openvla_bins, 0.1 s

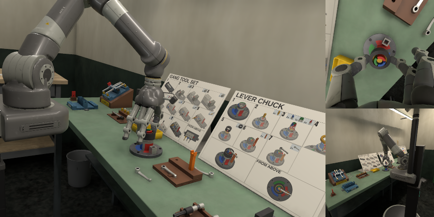R -56 85 932, -11 97 22, -51 14 -85, 52, tips 0 -39 176, 30 94 176, 0 36 178, -30 96 176. Base. Camera 390, 12 -96 -24

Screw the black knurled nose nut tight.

128 128 128 123 170 138 61 128 128 128 128 128 128 128 128 128 128 128 128 128 128 128
